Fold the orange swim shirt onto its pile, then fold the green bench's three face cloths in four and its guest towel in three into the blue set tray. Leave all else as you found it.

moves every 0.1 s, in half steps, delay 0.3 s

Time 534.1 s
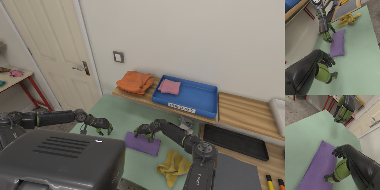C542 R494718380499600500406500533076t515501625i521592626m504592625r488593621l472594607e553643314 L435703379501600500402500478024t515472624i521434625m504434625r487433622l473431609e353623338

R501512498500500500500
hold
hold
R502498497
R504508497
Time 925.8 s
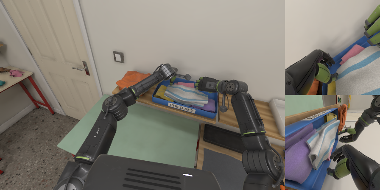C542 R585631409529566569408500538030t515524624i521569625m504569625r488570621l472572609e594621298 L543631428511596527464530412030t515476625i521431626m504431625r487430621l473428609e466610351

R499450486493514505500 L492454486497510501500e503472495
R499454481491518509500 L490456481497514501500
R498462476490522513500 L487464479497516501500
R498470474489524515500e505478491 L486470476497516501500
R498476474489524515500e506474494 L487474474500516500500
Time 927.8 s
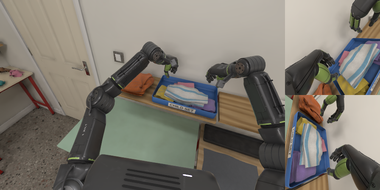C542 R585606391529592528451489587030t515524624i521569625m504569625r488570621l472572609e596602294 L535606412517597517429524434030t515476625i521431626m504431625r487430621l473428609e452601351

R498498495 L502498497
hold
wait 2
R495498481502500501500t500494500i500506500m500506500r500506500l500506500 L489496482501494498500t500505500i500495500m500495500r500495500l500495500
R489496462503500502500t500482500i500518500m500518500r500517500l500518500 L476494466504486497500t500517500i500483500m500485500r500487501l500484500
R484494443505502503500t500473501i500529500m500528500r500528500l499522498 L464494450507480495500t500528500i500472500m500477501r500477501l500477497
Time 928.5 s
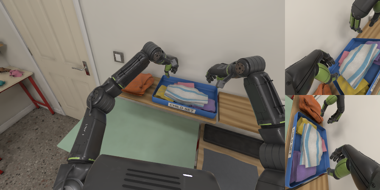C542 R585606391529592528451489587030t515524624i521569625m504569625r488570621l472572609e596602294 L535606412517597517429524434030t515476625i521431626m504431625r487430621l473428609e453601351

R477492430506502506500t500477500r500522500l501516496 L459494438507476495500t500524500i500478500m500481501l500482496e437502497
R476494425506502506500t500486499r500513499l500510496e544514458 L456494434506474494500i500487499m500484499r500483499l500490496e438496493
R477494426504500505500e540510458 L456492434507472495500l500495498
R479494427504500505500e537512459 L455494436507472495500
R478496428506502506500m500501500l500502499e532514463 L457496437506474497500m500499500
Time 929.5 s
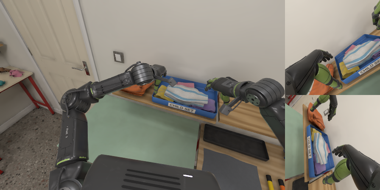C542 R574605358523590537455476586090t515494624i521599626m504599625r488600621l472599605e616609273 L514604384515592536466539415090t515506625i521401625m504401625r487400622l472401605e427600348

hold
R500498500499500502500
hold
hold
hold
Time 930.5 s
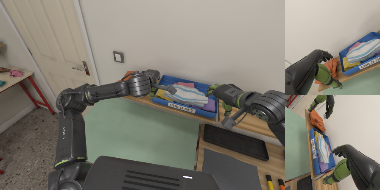C542 R573604352522590538455474586090t515494624i521599626m504599625r488600621l472599605e618610270 L510604379513591538473540413090t515506625i521401625m504401625r487400622l472401605e426598348

hold
R497498496
hold
hold
hold
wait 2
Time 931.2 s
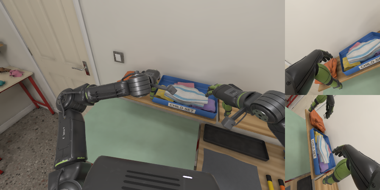C542 R572604352522590539455474586090t515494624i521599626m504599625r488600621l472599605e618610270 L510604379513591538473541413090t515506625i521401625m504401625r487400622l472401605e426598348

done
